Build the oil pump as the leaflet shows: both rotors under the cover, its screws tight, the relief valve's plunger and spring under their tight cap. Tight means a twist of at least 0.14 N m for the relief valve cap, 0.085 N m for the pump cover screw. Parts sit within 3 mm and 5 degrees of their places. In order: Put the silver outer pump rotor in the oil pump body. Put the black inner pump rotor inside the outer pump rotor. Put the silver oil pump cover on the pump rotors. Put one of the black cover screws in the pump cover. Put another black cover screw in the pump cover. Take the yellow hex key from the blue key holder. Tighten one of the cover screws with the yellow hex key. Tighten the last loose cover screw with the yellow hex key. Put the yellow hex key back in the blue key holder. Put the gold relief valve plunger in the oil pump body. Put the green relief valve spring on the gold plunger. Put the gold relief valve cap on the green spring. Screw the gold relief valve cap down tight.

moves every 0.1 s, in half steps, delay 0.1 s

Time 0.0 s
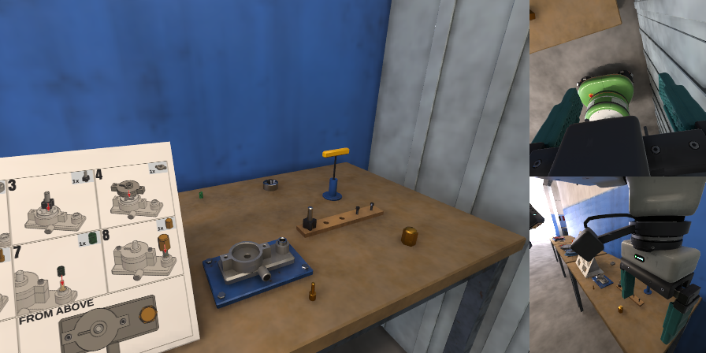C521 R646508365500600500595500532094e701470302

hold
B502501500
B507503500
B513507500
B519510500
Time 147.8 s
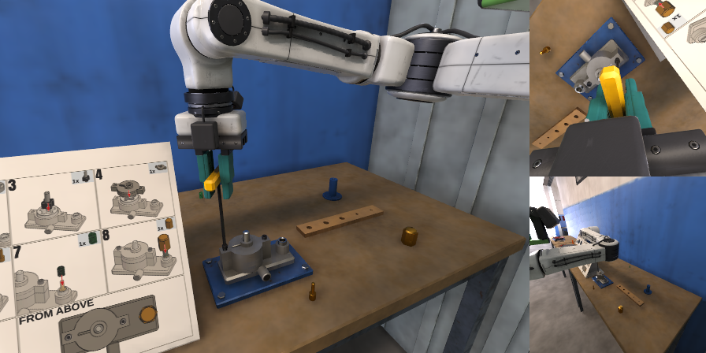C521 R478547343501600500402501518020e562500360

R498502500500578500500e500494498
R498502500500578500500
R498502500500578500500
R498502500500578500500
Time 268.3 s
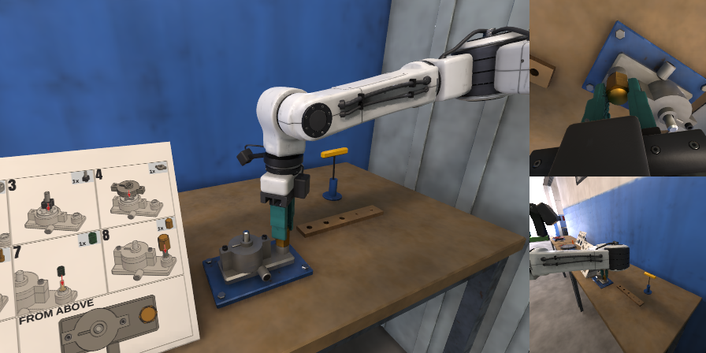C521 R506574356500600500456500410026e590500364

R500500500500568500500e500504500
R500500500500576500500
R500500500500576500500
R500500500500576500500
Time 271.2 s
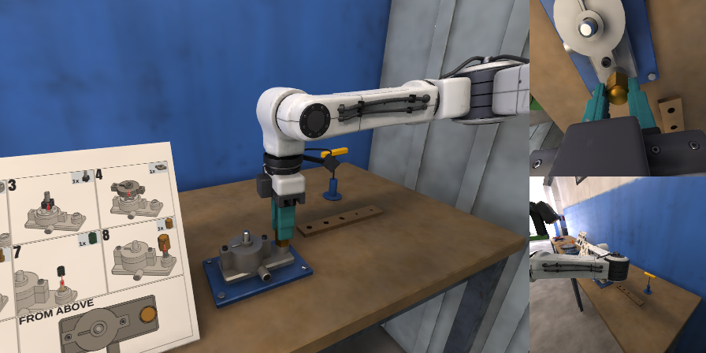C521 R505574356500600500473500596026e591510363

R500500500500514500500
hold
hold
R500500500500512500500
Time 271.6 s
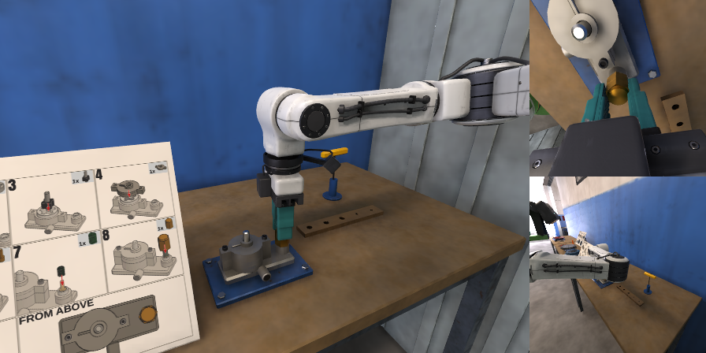C521 R505574356500600500480500598026e591511362

R500500500500520500500
R500500500500514500500
R500500500500506500500
hold
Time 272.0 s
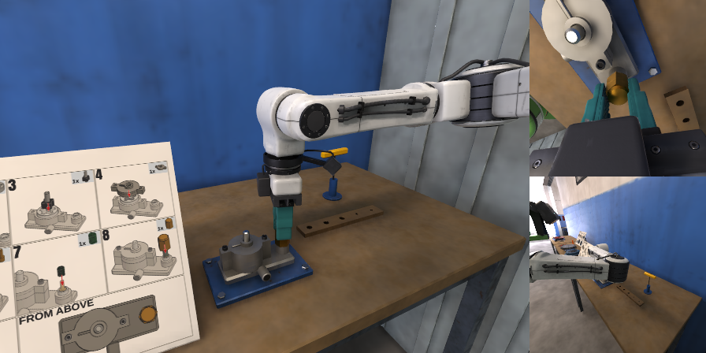C521 R505574356500600500488500599026e591512362

hold
R500500500500512500500
R500500500500520500500
R500500500500516500500
hold
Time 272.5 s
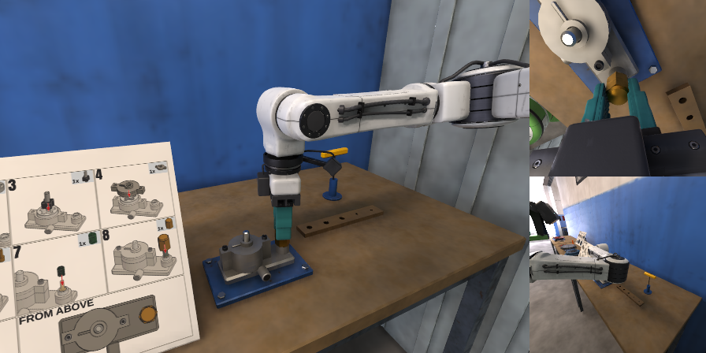C521 R505574356500600500495500600026e591512362

hold
R500500500500510500500
R500500500500518500500
R500500500500516500500
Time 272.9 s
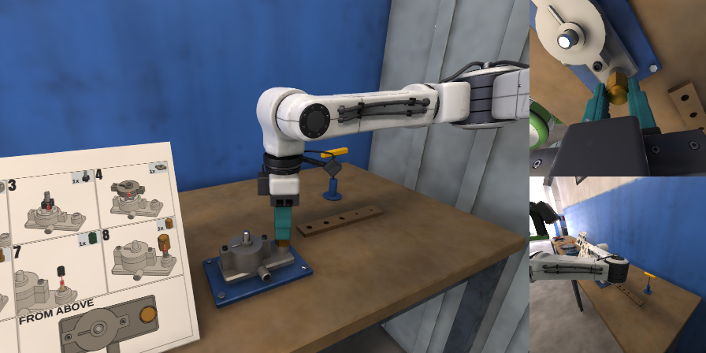C521 R505574356500600500500500600026e591513362

hold
hold
R500500500500502500515
R500500500500502500514
hold
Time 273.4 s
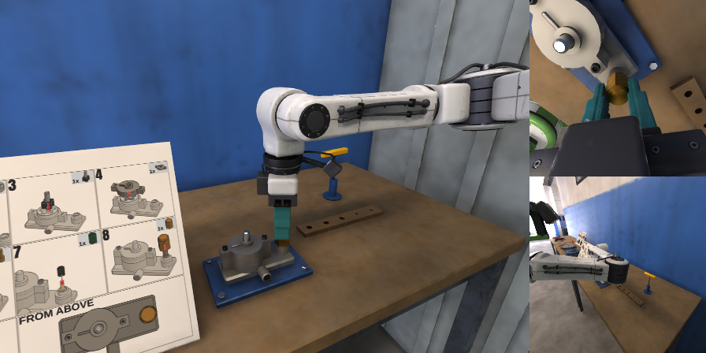C521 R505574356500600500505500600026e591513362

hold
hold
R500498500500502500500
hold
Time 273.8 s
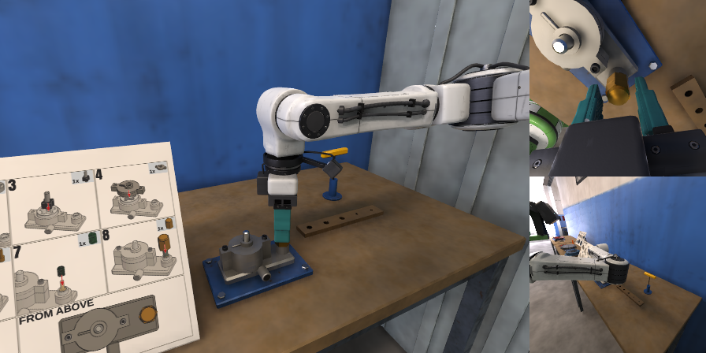C521 R505575356500600500506500600041e591513362

R502488500
R502476500e502480504
R500470500
R500468498
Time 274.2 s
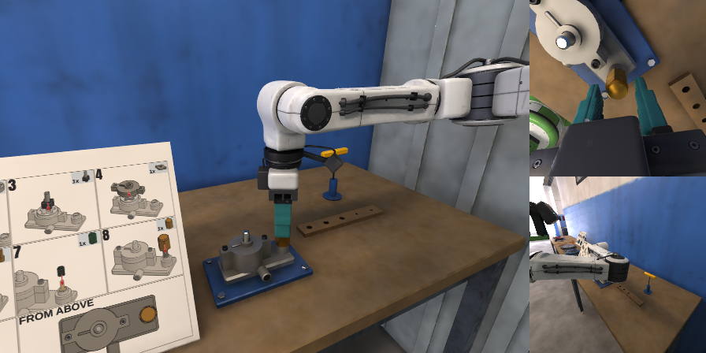C521 R505571356500600500507500600040e591511362

R502464498
R508458499
R520446498
R537434496500500500540
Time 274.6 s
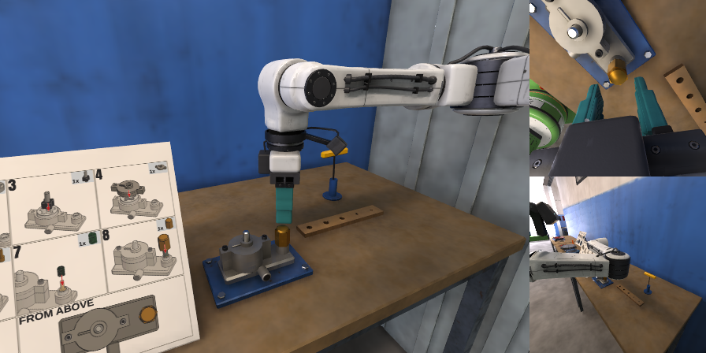C521 R507563356500600500506500600040e592507363

R549434493500500500540e549458497
R559442492500500500540
R565452493498500500540
R571462493498500498540
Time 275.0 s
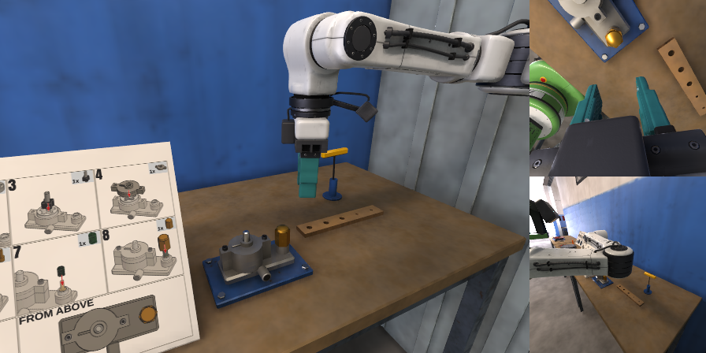C521 R518550354499600500506500600048e602499362

R575464494500500498540
R575472494500500500533
R567482493e565486477
R553488493
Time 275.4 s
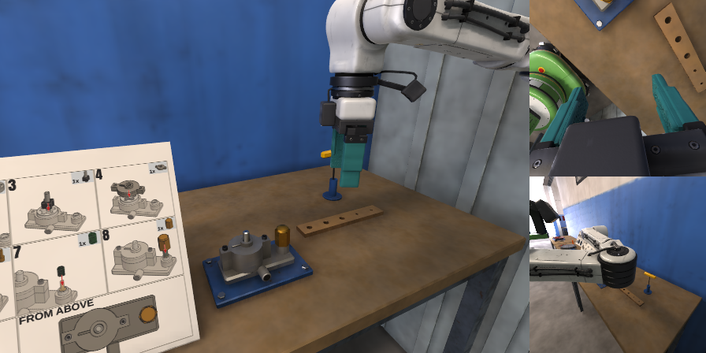C521 R533543353499600500506500600084e617496359

R537492496
R526496499
hold
R504498500
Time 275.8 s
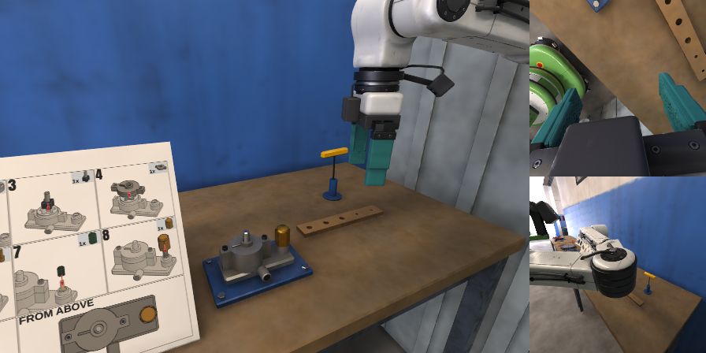C521 R541542352499600500506500600094e626495355

R500498500
hold
hold
hold
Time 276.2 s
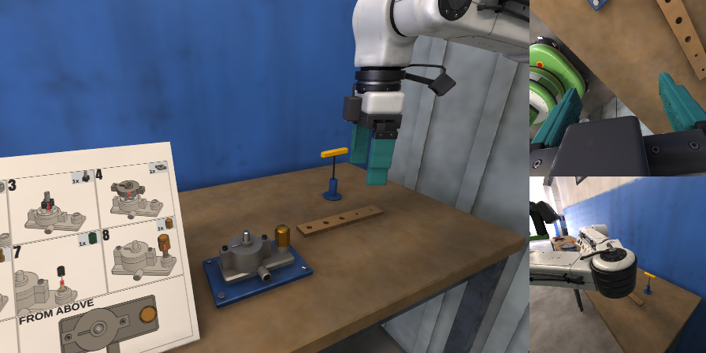C521 R541541352500600500506500600094e626495355

hold
hold
hold
hold
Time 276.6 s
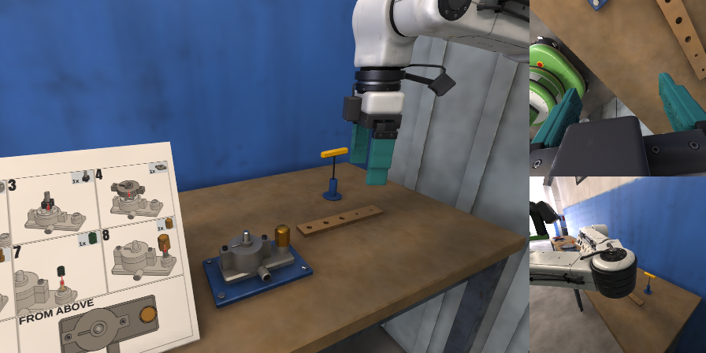C521 R541541352500600500506500600094e626495355

hold
hold
hold
hold
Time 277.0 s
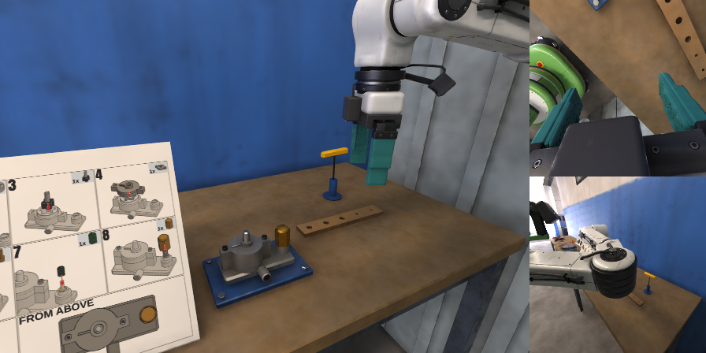C521 R541541352500600500506500600094e626495355

done
